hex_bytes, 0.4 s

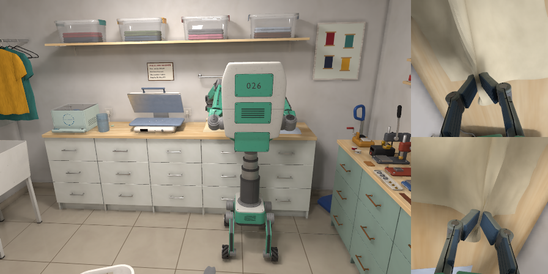R 380 727 2757, 2 98 21, 11 -21 97, 4. L 35 726 2794, 2 98 20, -11 20 -97, 3. Base. Camera 827, -1 31 95, 100 2 0

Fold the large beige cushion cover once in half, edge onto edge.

7FDA2B52564C8097FAFFF7EE5E85289A57F97F4FFF800800800
